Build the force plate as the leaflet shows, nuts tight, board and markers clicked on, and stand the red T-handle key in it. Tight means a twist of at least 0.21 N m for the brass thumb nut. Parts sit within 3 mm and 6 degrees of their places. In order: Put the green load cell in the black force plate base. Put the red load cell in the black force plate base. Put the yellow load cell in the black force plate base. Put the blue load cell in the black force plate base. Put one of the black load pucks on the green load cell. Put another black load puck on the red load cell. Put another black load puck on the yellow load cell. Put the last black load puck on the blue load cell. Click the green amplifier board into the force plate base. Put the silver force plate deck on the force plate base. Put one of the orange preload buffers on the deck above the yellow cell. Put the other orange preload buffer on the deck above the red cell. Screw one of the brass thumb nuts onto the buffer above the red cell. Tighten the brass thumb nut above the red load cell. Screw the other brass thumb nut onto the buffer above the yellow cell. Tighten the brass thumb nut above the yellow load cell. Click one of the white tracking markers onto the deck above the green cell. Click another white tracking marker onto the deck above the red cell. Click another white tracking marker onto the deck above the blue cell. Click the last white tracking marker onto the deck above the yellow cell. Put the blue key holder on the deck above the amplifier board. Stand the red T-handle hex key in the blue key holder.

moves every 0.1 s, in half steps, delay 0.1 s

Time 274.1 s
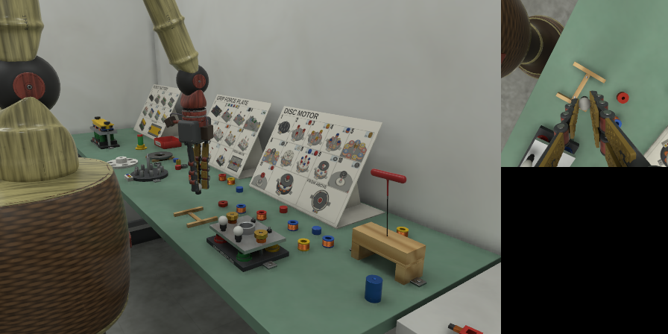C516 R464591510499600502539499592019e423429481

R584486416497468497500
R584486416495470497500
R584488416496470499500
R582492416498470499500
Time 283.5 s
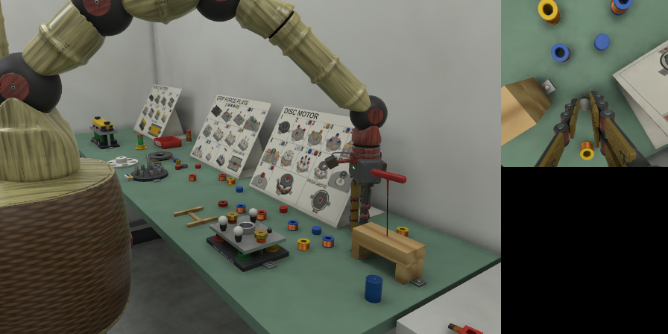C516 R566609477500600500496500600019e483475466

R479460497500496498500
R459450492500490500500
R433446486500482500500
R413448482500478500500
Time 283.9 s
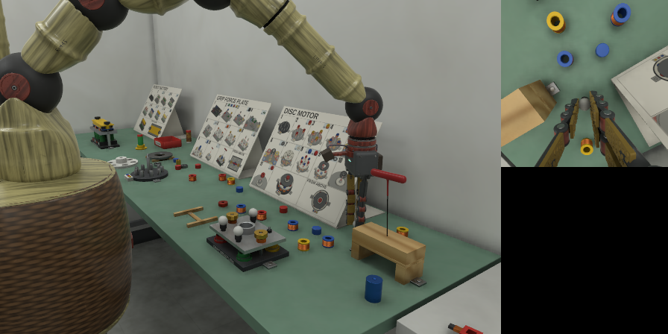C516 R562603476500600500492500600019e479467466

R400456479499476502500
R396462478499474502500
R393468477499472502500
R391470475499472502500
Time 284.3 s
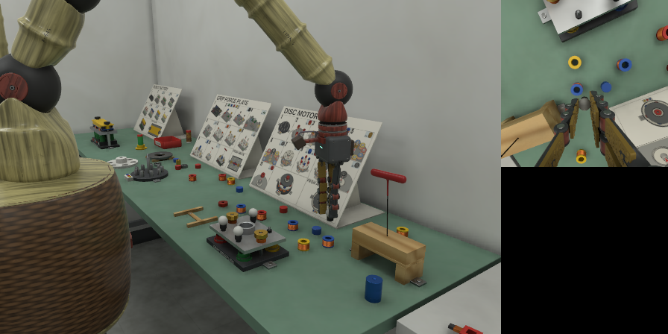C516 R543594472501600500475500597019e466451463

R391474475499472502500
R393478477500472502500
R406486480500476502500
R422494484499480502500
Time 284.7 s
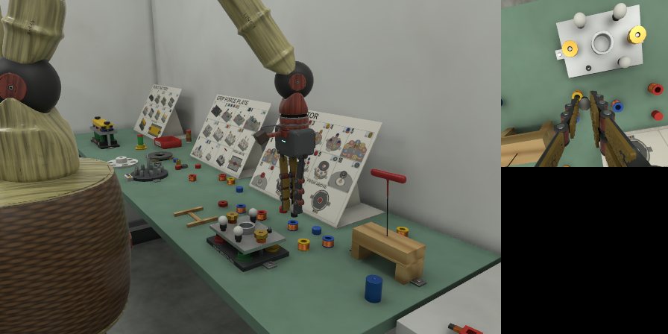C516 R521589466501600500456500590019e451439460

R448502488499486502500
R469510493499492502500
R485512497
R494512499
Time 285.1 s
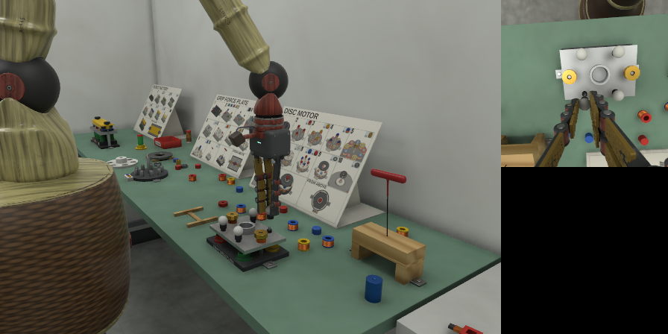C516 R509590463500600500447500585019e446436459

hold
hold
hold
hold
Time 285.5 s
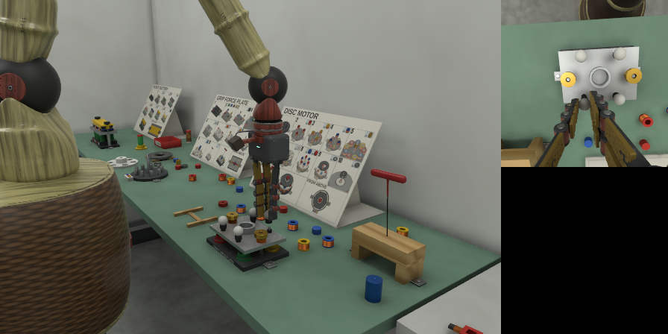C516 R508592463500600500447500585019e447437459

hold
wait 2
R500498498
hold
hold
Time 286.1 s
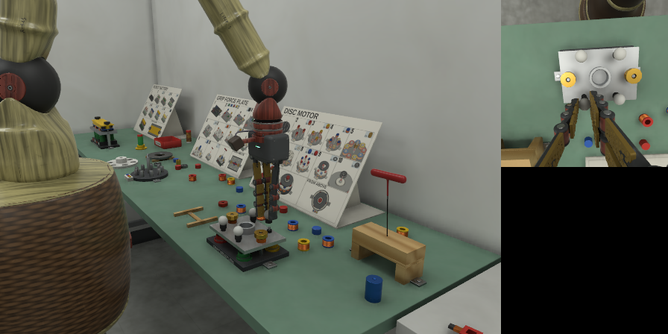C516 R508592463500600500447500585019e447437459

hold
R500502500
R500506500
R500512500
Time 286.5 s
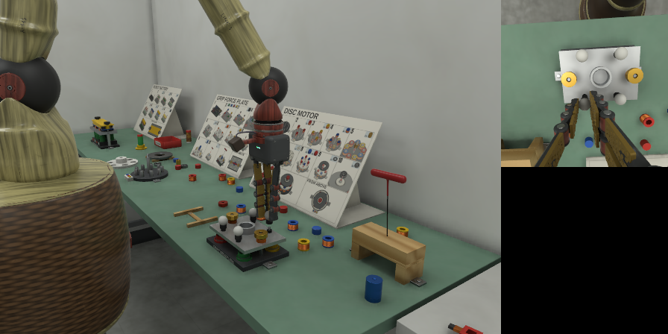C516 R509592463500600500447500585019e447437459

R500514500
R498516500
R496516501
R498516499
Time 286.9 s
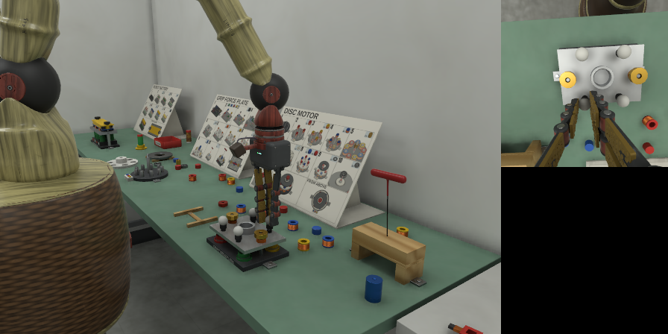C516 R509596463500600500447500585019e449439459

R498514499
hold
hold
R498506499
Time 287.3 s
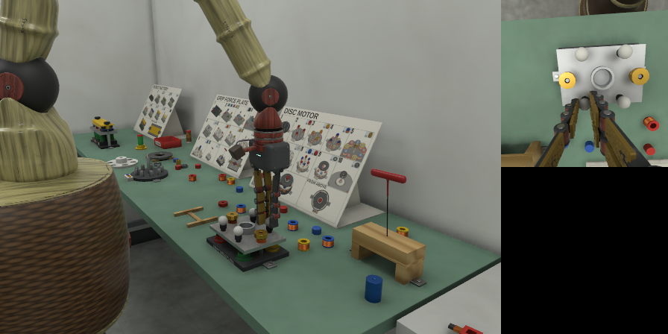C516 R509596463500600500447501585019e450440459

R498500499
R498494499
R498492499
R498490499
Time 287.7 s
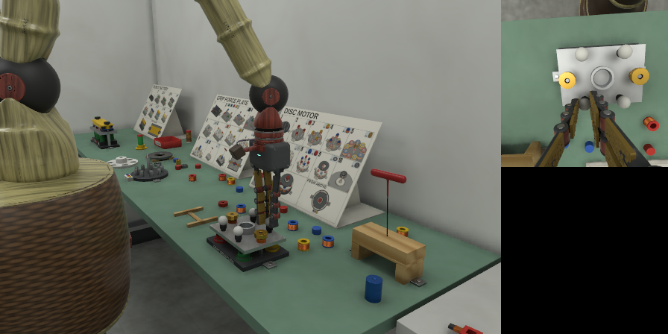C516 R509596463500600499447500585019e450440459

hold
hold
R498490499500500500513
hold
hold
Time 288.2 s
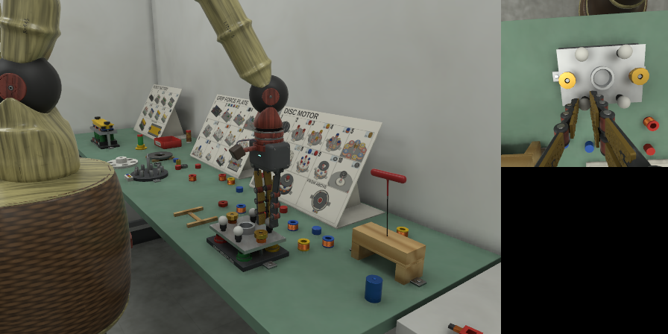C516 R509596463500600500447500585019e449439459

hold
hold
hold
hold
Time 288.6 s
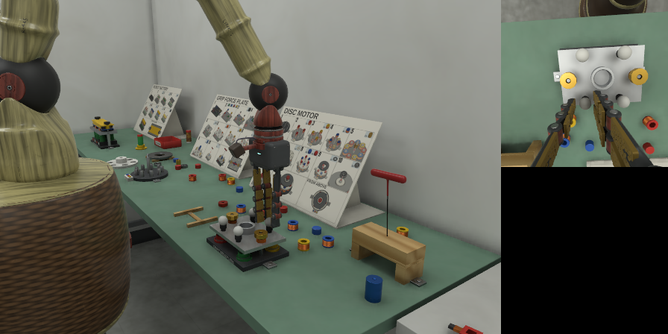C516 R509595463500600500447500585032e449439459

hold
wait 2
R498488500
R498476500
R501464498
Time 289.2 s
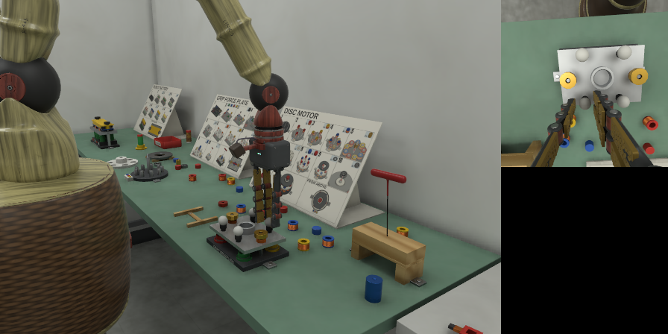C516 R509595463500600500447500585032e449439459

R506460490500500500503
R522466474
R541476455500500500511
R556488435
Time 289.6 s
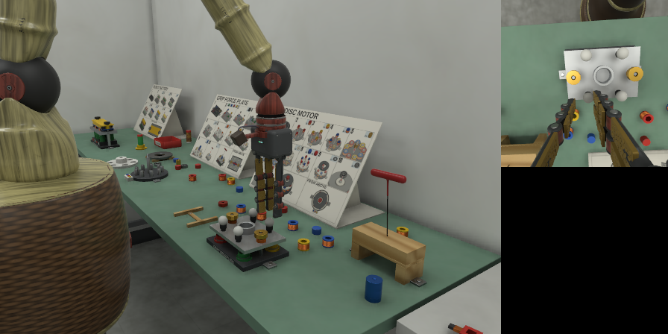C516 R511588461500600500447500585032e446435457

R566496424500500500511
R571502419
R570506417
R570508417
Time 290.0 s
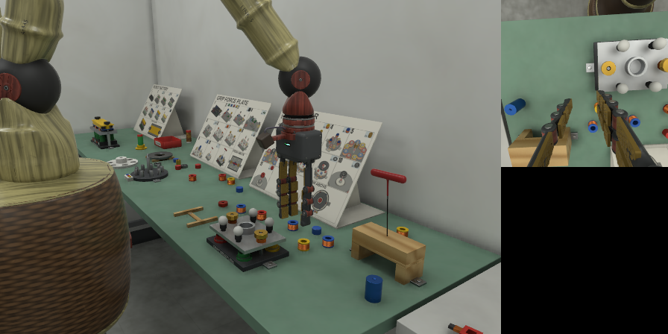C516 R525587446499600500447499585044e454440450

R571512419
R571514421
R567516422
R563516429
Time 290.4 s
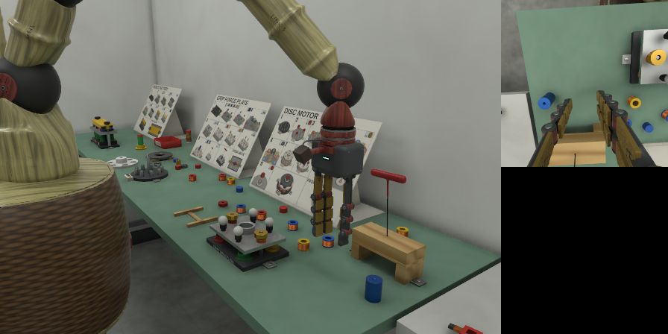C516 R540591429499600501447499585044e464450441

R553518440
R539516456
R526512471
R515508484
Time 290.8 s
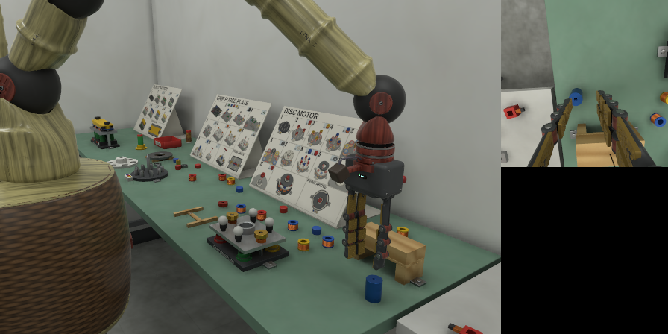C516 R552595416499600501447499585044e472460434

R506508490
hold
hold
R498496500
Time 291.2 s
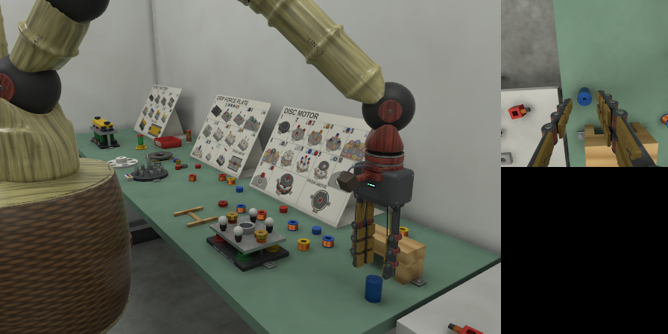C516 R555597414499600500447500585044e474463433

hold
hold
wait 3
R497494503
hold
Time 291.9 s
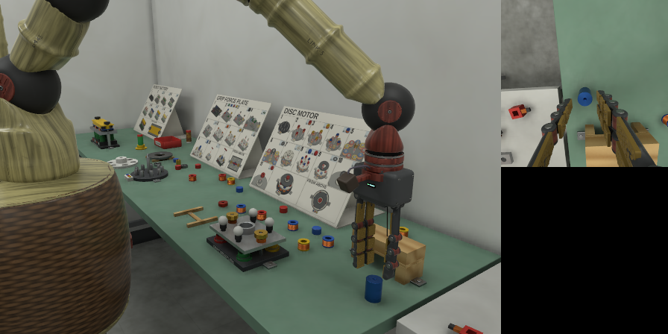C516 R555597414500600500447500585044e474463433

hold
hold
R498502500
R498510500
R496522501
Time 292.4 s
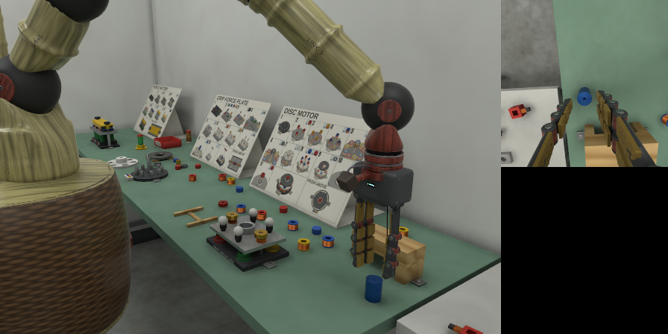C516 R555597414500600500447500585044e474463433

R498530500
R498530500
R498522500500498498460
R498508500500498498460
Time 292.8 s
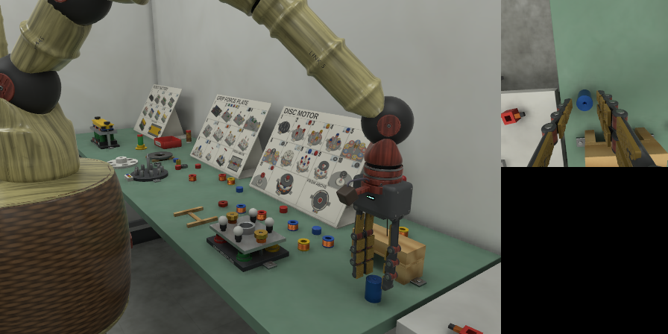C516 R555604414499600500447500585044e476467433

R496500501500500500460
hold
R499498502500500500460
hold
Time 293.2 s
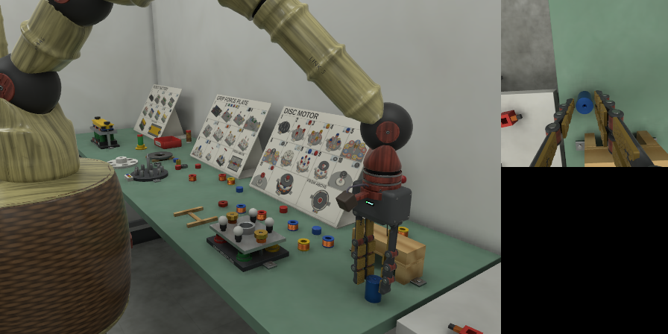C516 R555605414500600500446500584032e476467432

hold
R496496501
hold
hold
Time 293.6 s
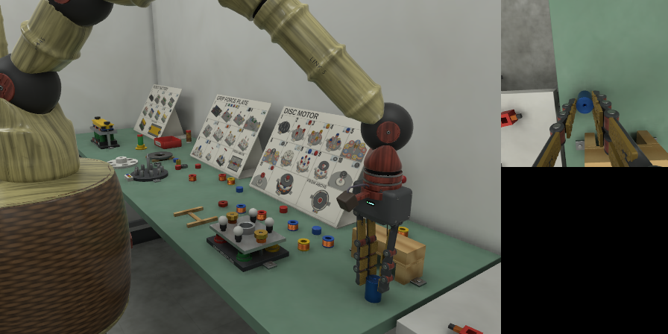C516 R555606414500600500446500584027e476468433

R496488501
R495476503
R484460512
R471450524
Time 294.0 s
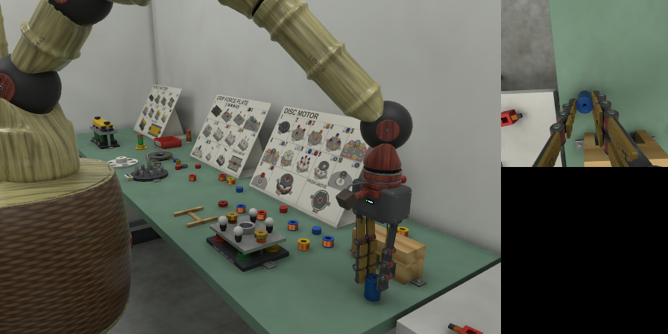C516 R555604414500600500446500584027e475466433

R450446541
R436446557
R425450566
R422454568
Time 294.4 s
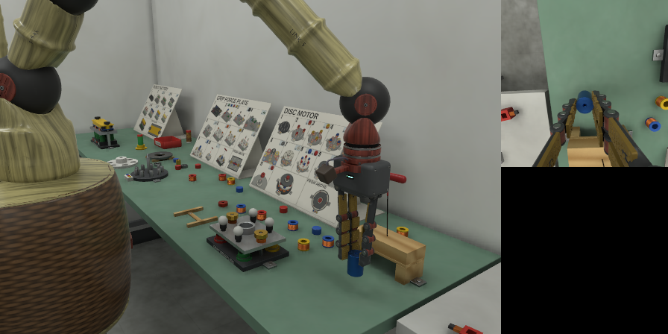C516 R546594422501600500446501584027e467454438

R418462569
R418466569
R419470571
R419470571
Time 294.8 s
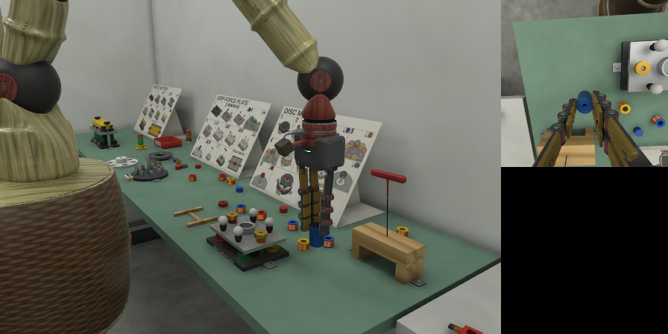C516 R529586435501600499446501584027e455441445

R417476572
R417478572
R415486574
R419492571
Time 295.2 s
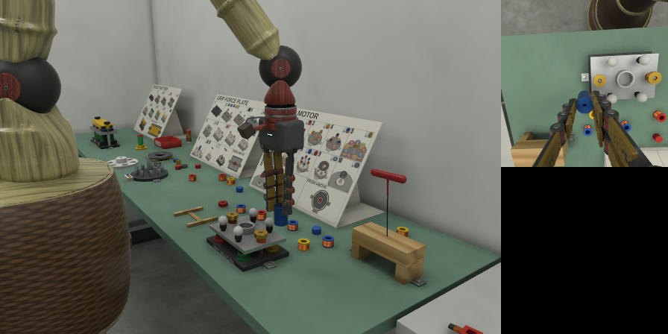C516 R512582450501600499446501584027e442432453

R427504563502500501500
R442514549
R464522529
R483526514
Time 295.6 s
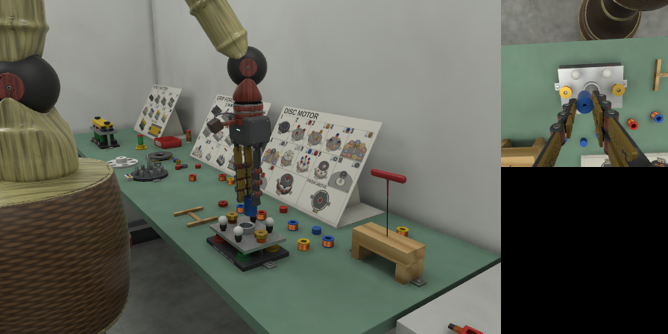C516 R497582463501600500446501584027e434429458

R493522504
R498514500
hold
R498500499
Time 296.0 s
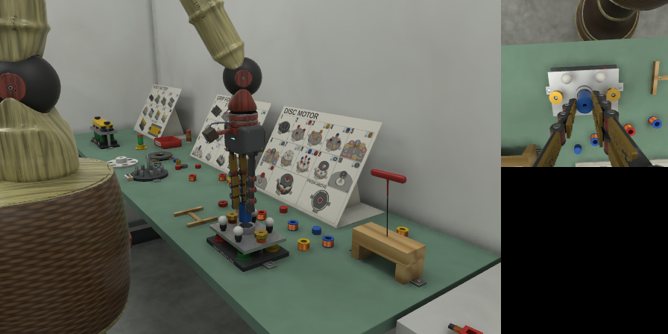C516 R495587464500600500446500584027e436431459

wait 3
R498496500
hold
R500500500
R500506500
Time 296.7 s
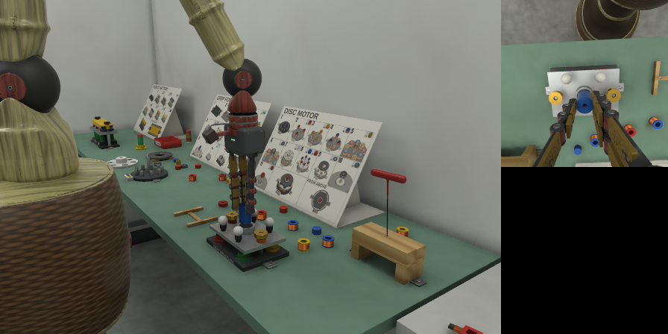C516 R495588464500600500446500584027e436431459

R500512500
R500514500
R500512500
R500512500
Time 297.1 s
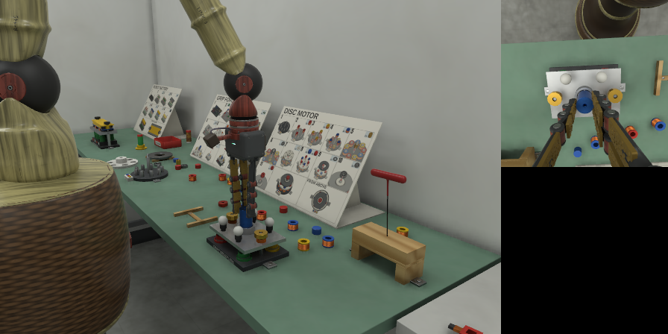C516 R496590465500600500446500584027e439432459

R500510498
R500510500500500500513
hold
hold
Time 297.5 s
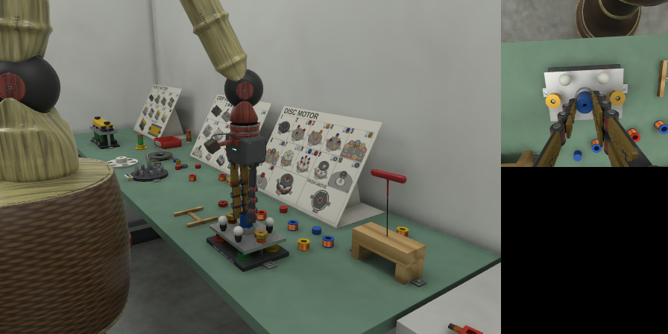C516 R496593464500600500446500584027e441434459

R500496498500500498500
hold
hold
hold
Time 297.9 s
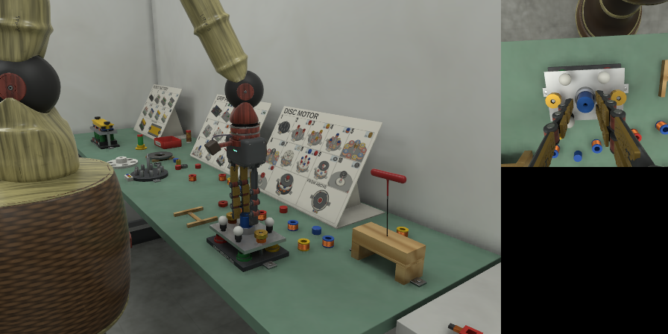C516 R496594464500600500446500584040e441434459

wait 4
R498498499
hold
hold
hold
R498486500
R498470500
R502446500500502500500
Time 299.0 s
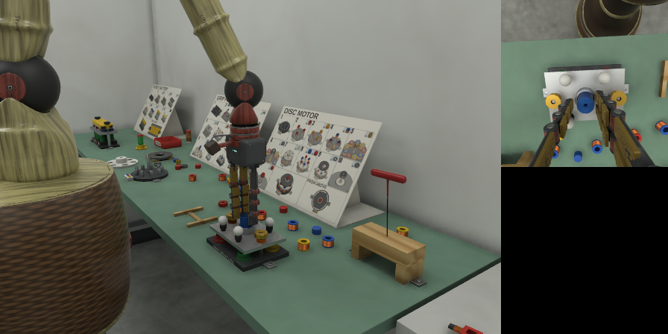C516 R496593464500600500446500584040e441434459

R509426496500508500500
R529410491498518499500
R548408484495528497494
R563418480495536497500
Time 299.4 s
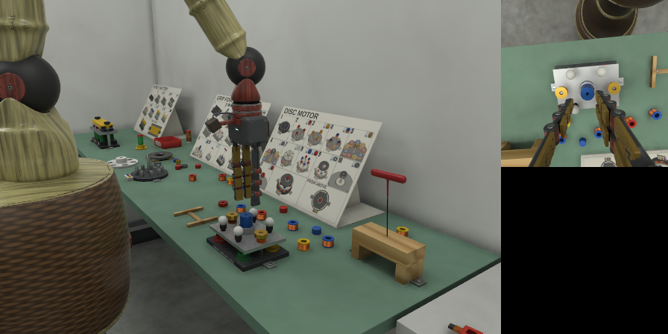C516 R499579464501600499451501587040e433428459

R567432480494540499491
R569444479494540499500
R567452480493540498494
R565458478493540498500
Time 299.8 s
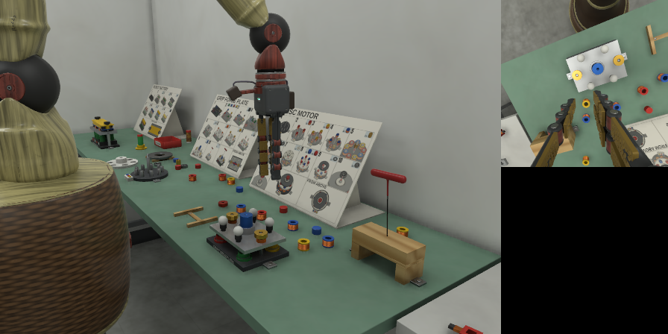C516 R513565460501600495477505597031e433425458

R565462478494540499500
R565466480492540500500
R565472480492540500500
R566474482494540499500
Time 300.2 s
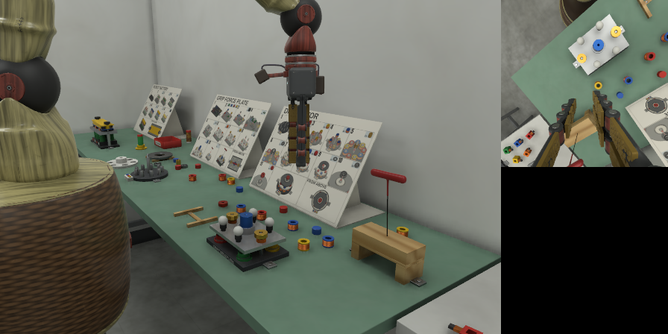C516 R527558456499599490506510599030e441428458

R565476480494538499500
R565476480494538501500
R565480480494540501500
R565484480494540501500
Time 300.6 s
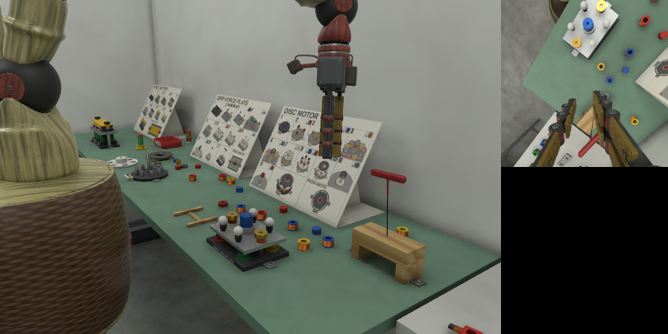C516 R541553452495599486533515593030e452434457

R563488480492540502500
R564492482493538504500
R564496482495538503500
R560500483496538501500
